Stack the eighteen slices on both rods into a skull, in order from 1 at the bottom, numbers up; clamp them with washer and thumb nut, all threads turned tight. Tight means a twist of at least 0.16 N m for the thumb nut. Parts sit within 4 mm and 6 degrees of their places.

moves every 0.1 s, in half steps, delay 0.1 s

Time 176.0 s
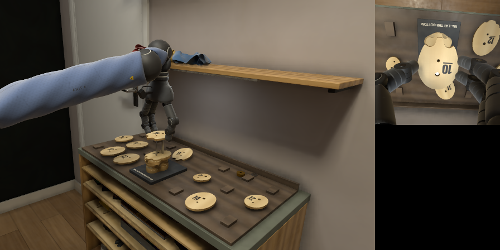C516 R478572466500600501429500570067t500455677i515544678m485545678e383537388

R497518499
R497520499
R497528499
R497538499
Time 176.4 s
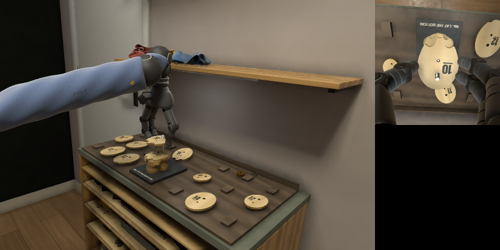C516 R478576466500600500429500570067t500455677i515544678m485545678e384538386

R497542499
R497540499
R497530499
R497518499500500500500
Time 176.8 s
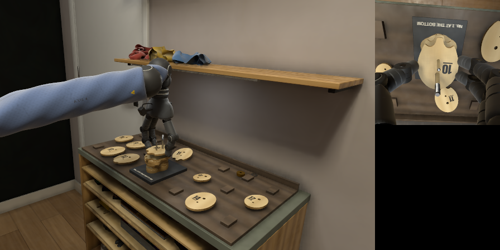C516 R478585466500600500429500570067t500455677i515544678m485544678e385540383

R497506499
hold
hold
hold
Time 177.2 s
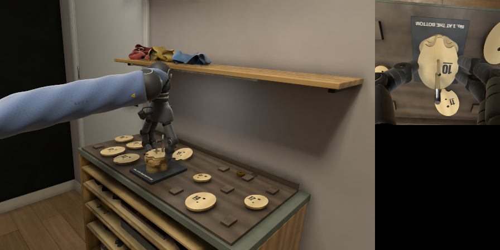C516 R478588466500600500429500570067t500455677i515544678m485544678e385540382

Rt500509499i500493500m500493500
Rt500502500i500499500m500499500
Rt500499500i500501500m500501500
Rt500497500i500502500m500502500
Rt500496500i500503500m500503500
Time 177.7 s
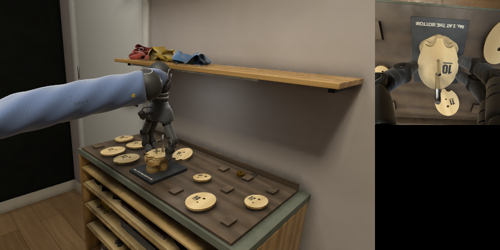C516 R478588466500600500429500570069t500454677i515545678m485546678e385540382

Ri500503500m500503500
hold
Rm500501500
R497488499
